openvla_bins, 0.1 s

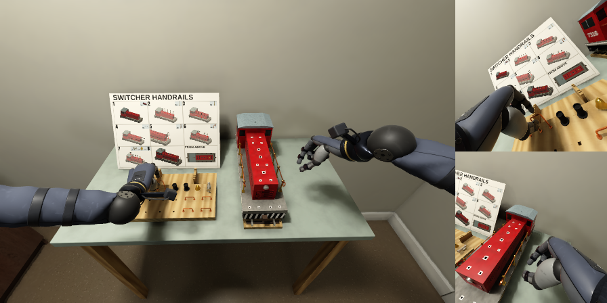R 220 37 567, -42 66 62, -2 -69 72, 4, tips 15 32 125, 16 60 125, 6 43 74, -10 40 66, -21 39 59. L -239 98 653, -1 36 93, 14 92 -36, 7, tips 15 -31 124, 15 -62 125, 7 -43 74, -10 -40 66, -21 -39 60. Base. Camera 1375, 0 -76 -65

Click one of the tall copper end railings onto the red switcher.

128 128 128 128 128 128 12 128 128 128 128 128 128 128 128 128 128 128 128 128 128 128 128 128 128 128 128 128 4 128 128 128 128 129 128 128 128 128 128 128 128 128 128 128 128 128 128
